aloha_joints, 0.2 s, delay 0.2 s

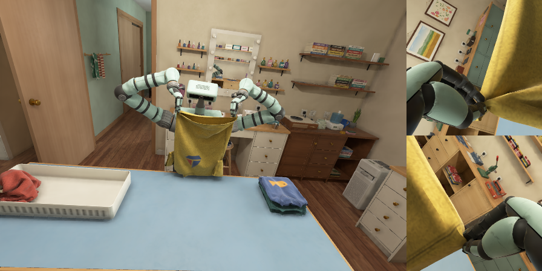R joints 146 84 -61 125 143 -109 92, 353 -140 1233, 22 0 -97, 90 38 21, 0, tips 9 36 104, 17 46 106, 3 41 104. L joints 131 93 -46 128 141 -99 65, 350 164 1233, 36 0 -93, -72 64 -27, 0, tips 14 -38 101, 17 -50 104, 4 -49 104. Torso joints 157. Base. Camera 1271 -110 1514, -91 12 -41, 8 99 11
[2.284, 1.622, -0.799, 2.231, 2.463, -1.733, 1.139, 0.00, 0.014, -0.038, 0.101, 0.017, -0.050, 0.104, 0.004, -0.049, 0.104, 2.541, 1.475, -1.073, 2.176, 2.501, -1.906, 1.614, 0.00, 0.009, 0.036, 0.104, 0.017, 0.046, 0.106, 0.003, 0.041, 0.104, 0.157, 0.000, 0.000, 0.000]

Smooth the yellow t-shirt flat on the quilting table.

[2.112, 1.613, -0.817, 2.243, 2.278, -1.587, 1.034, 0.00, 0.015, -0.048, 0.097, 0.017, -0.041, 0.101, 0.004, -0.044, 0.102, 2.374, 1.464, -1.079, 2.189, 2.318, -1.788, 1.528, 0.01, 0.014, 0.046, 0.101, 0.017, 0.035, 0.102, 0.004, 0.040, 0.104, 0.157, 0.000, 0.000, 0.000]
